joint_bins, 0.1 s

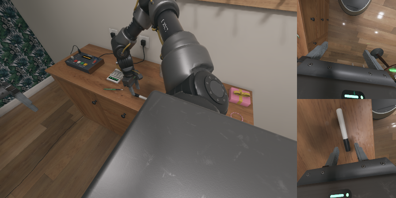R joints -60 128 18 105 -49 16 133, 394 -499 53, -21 0 -98, 0 100 0, 48. L joints 147 -11 -132 96 -28 51 -155, 456 -34 341, 0 0 -100, 0 100 0, 110. Torso joints 721. Camera 84 -68 612, 28 -56 -78, -89 -45 0

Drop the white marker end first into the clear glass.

124 129 129 126 130 127 128 112 128 128 128 129 128 128 128 255 128
